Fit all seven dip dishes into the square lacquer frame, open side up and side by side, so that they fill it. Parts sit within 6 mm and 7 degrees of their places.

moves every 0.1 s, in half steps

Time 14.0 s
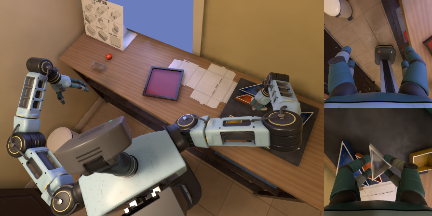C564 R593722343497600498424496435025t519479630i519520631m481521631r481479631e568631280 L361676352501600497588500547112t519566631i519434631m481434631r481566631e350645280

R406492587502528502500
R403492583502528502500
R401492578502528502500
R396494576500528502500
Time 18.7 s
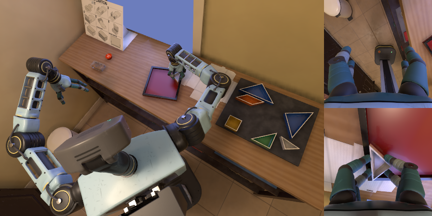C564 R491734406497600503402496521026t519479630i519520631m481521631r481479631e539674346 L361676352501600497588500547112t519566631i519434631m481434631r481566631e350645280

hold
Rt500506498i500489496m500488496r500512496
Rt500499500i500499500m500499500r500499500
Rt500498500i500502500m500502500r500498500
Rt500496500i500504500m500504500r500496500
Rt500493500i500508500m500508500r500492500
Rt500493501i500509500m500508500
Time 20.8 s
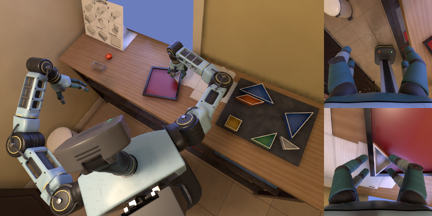C564 R493729406497600503402496520044t519470631i519530631m481530631r481470631e541673345 L361676352501600497588500547112t519566631i519434631m481434631r481566631e350645280

R559472479500488500500
R583480471500484500500
R596484467498482500500
R607486461498482500500
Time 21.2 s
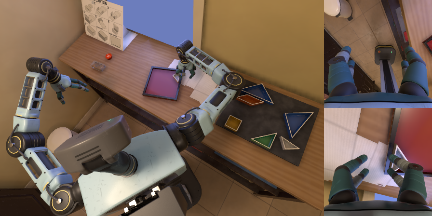C564 R507726401496600502401496511044t519470631i519530631m481530631r481470631e550667340 L361676352501600497588500547112t519566631i519434631m481434631r481566631e350645280

R613486459498480500500
R616488454500480500500
R616488450500478500500
R615490446500480500500
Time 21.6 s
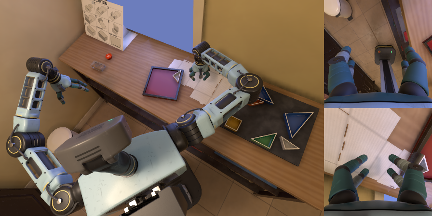C564 R526724394496600502400496499044t519470631i519530631m481530631r481470631e561655328 L361676352502600497588500547112t519566631i519434631m481434631r481566631e350645280

R613490444498480500500
R608490441498480498500e525434436
R606490437498480498500e518440435
R603492434500480498500e514444433
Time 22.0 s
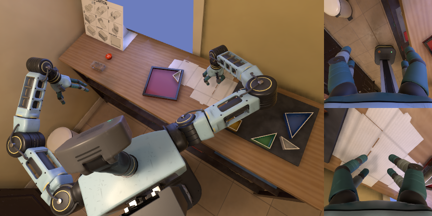C564 R545723384496600501401496487044t519470631i519530631m481530631r481470631e566642316 L361676352501600497588500547112t519566631i519434631m481434631r481566631e350645280

R605492430500480500500e510448434
R602496426500480500500e508456434
R600498424500480500500
R597498423500480498500
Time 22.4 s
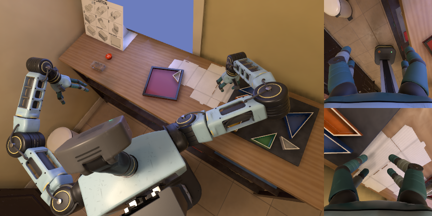C564 R563723371495600501403496475044t519470631i519530631m481530631r481470631e568633304 L361676352501600497588500547112t519566631i519434631m481434631r481566631e350645280

R595496419500480498500
R594496415498480498500
R594498411498480500500e501490437
R593498409498480500500
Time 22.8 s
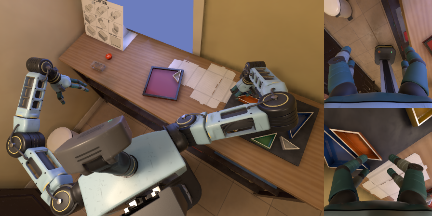C564 R579723357495600500407496464044t519470631i519530631m481530631r481470631e568629294 L361676352502600497588500547112t519566631i519434631m481434631r481566631e350645280

R589498408500480500500
R585498404500480498500
R580498403500480498500
R578500401500480498500e495508440
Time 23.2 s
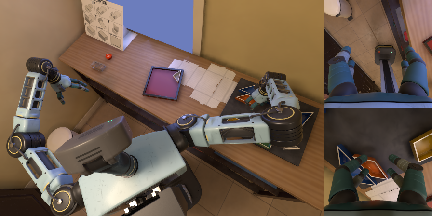C564 R594723341495600500412496453044t519470631i519530631m481530631r481470631e567628283 L361676352501600497588500547112t519566631i519434631m481434631r481566631e350645280

R576500399500480498500e495514440
R573502396500480500500
R570504390498478500500
R568504391498478500500e490502463
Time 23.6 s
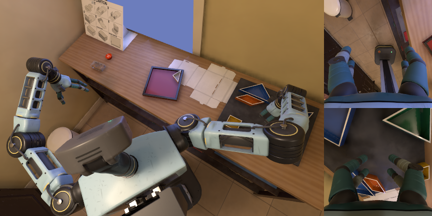C564 R607723323495600499419496442044t519470631i519530631m481530631r481470631e566631272 L361676352501600497588500547112t519566631i519434631m481434631r481566631e350645280

R566502391498480498500e489486481
R563502393500480498500e490476498
R555502399500482498500e490478503
R548504406500482498500e495486505
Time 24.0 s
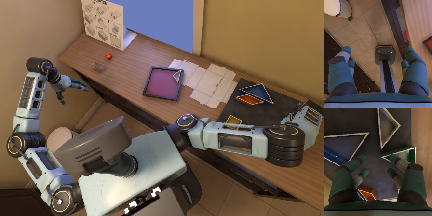C564 R617724306495600499426496433044t519470631i519530631m481530631r481470631e564628270 L361676352501600497588500547112t519566631i519434631m481434631r481566631e350645280

R542504415500484498500e498494500
R534506428500486498500e500500498
R527508439500490498500e501506496
R517510453500492500500
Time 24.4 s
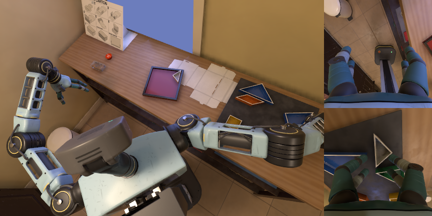C564 R623726294496600499431496427044t519470631i519530631m481530631r481470631e564628269 L361676352501600497588500547112t519566631i519434631m481434631r481566631e350645280

R511510466500494500500
R505508479
R504506487e503500510
R501504494e502494516
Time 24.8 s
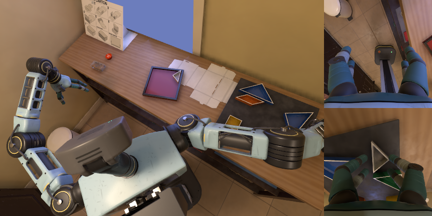C564 R624727290496600499433496426044t519470631i519530631m481530631r481470631e564630268 L361676352501600497588500547112t519566631i519434631m481434631r481566631e350645280

R499502496e503492518
hold
hold
hold
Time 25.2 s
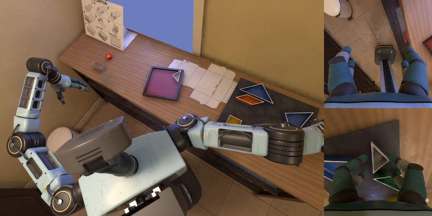C564 R624728290496600498433496426044t519470631i519530631m481530631r481470631e565629270 L361676352501600497588500547112t519566631i519434631m481434631r481566631e350645280

R498508498
R498516498498500498500e506504511
R498526498e509506517
R500528500e509508521
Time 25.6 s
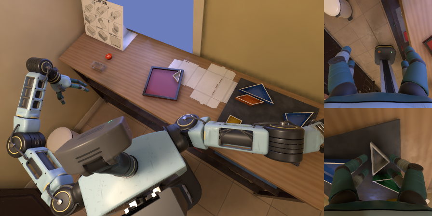C564 R624731290496600497433496426044t519470631i519530631m481530631r481470631e565629272 L361676352501600497588500547112t519566631i519434631m481434631r481566631e350645280

R500526498e511512517
R500522498
R500516498
R500510498
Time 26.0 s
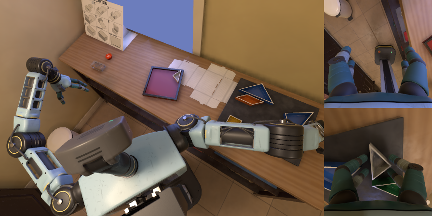C564 R624734290496600497433496426044t519470631i519530631m481530631r481470631e567631274 L361676352501600497588500547112t519566631i519434631m481434631r481566631e350645280

R500506498
R500502498
hold
hold
Rt500505500i500495500m500495500r500505500
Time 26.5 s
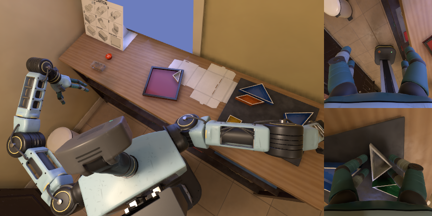C564 R624735290497600497433496426044t519470631i519530631m481530631r481470631e567632274 L361676352501600497588500547112t519566631i519434631m481434631r481566631e350645280

hold
Rt500505500m500495500r500505500
Rt500505500i500495500m500495500r500505500
Rt500505500i500495500m500495500r500505500
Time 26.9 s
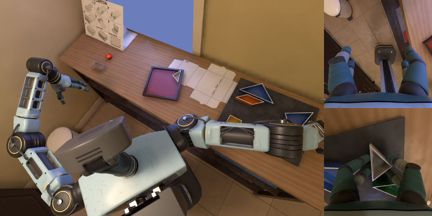C564 R624735290497600497433496426031t519477631i519525631m481524631r481476631e567632274 L361676352501600497588500547112t519566631i519434631m481434631r481566631e350645280

Rt500505500m500495500r500505500
Rt500501500i500501500m500495500r500505500
Rt500504499i500495499m500495499r500505499
Rt500509497i500485496m500487496r500513496
Rt500514494i500478492m500480492r500519492
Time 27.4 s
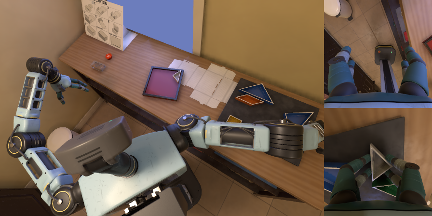C564 R624735290497600497433496426027t519479631i519523631m481522631r481479631e567632274 L361676352501600497588500547112t519566631i519434631m481434631r481566631e350645280

Rt500513495i500480493
Ri500480493r500519493
Ri500480492m500480492
Ri500479492r500519493
Rt500513496m500479492
hold
R500496498i500478491m500478491r500520492
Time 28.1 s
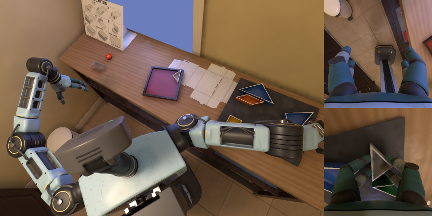C564 R624735290497600497433496426025t519480630i519522631m481521631r481480631e567632274 L361676352501600497588500547112t519566631i519434631m481434631r481566631e350645280

R500490498t500514495r500521492
R500478498502500502500
R498464498
R498452500502498500500
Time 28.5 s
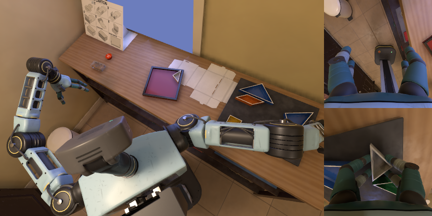C564 R624732291496600498433496426025t519480630i519522631m481521631r481480631e566630273 L361676352501600497588500547112t519566631i519434631m481434631r481566631e350645280

R492452511500490500500e487466508
R486460526500482500500
R478472544500472500500
R472480557500464500500
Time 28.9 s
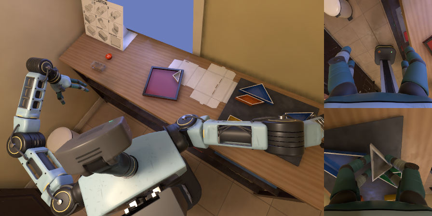C564 R622725294497600497440496420025t519480630i519522631m481521631r481480631e564625275 L361676352501600497588500547112t519566631i519434631m481434631r481566631e350645280

R465484566500458502500
R460486571500456502500
R457490573502454502500
R454492572502454500500
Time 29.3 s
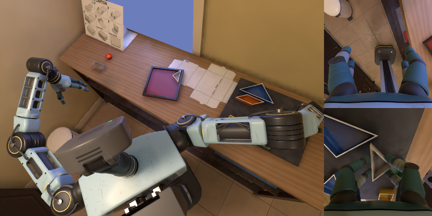C564 R616723307497600496462495408025t519480630i519522631m481521631r481480630e563621278 L361676352501600497588500547112t519566631i519434631m481434631r481566631e350645280

R454494570502454500500
R452494570500454500500
R452494568500454502500
R448496571502454502500
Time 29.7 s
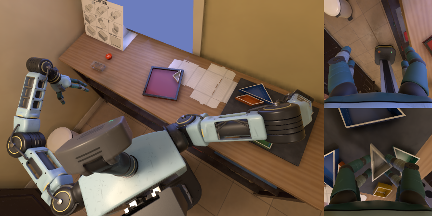C564 R609722319498600495488495401025t519480630i519522631m481521631r481480630e562619282 L361676352501600497588500547112t519566631i519434631m481434631r481566631e350645280

R448498569502454502500
R446498569502454500500
R443496565500454500500
R439494564500454500500
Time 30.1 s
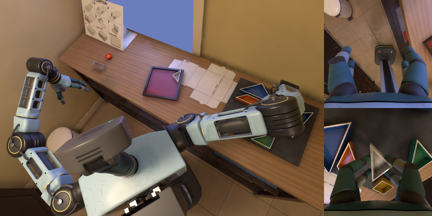C564 R600722331500600495516495401025t519480630i519522631m481521631r481480630e562617286 L361676352501600497588500547112t519566631i519434631m481434631r481566631e350645280

R437494562500454502500e503502518
R437496562502454502500
R437498562502454502500
R434498561502454502500
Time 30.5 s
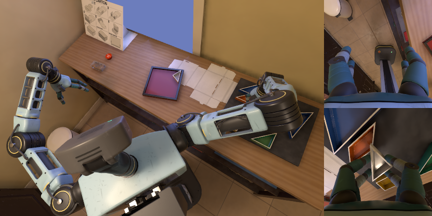C564 R590722343500600495542496409025t519480630i519522631m481521631r481480630e562618290 L361676352501600497588500547112t519566631i519434631m481434631r481566631e350645280

R432498559500454500500
R429498555500454500500
R429498553500454500500
R429498553502454502500
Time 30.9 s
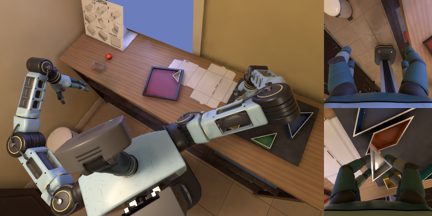C564 R578722353502600495565495424025t519480630i519522631m481521631r481480630e562618295 L361676352501600497588500547112t519566631i519434631m481434631r481566631e350645280

R429498551502454502500
R427496550502454502500
R426498546500454500500
R426500544500454500500
